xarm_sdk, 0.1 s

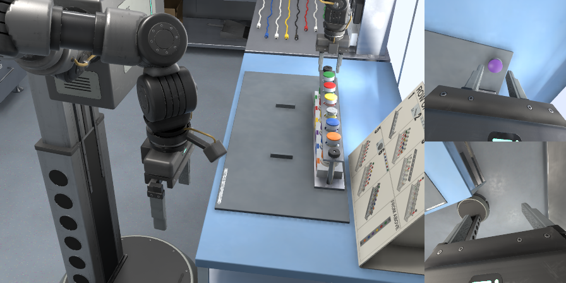R 395 -486 318, 0 0 -100, 0 -100 0, 110. L 579 591 62, 0 0 -100, 99 14 0, 50. Base. Camera 651 -1112 915, -23 78 -58, 96 28 0
right.set_servo_cartesian([394.8, -486.1, 318.4, 180.0, 0.0, 0.0])
right.set_gripper_position(850)
left.set_servo_cartesian([578.6, 590.7, 61.8, 180.0, 0.0, 98.1])
left.set_gripper_position(383)
base.move(0.0, 0.0, 0.0)

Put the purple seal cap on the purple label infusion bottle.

right.set_servo_cartesian([394.3, -486.9, 318.7, 180.0, 0.0, 0.0])
left.set_servo_cartesian([578.8, 589.9, 53.1, 179.7, -0.2, 98.1])
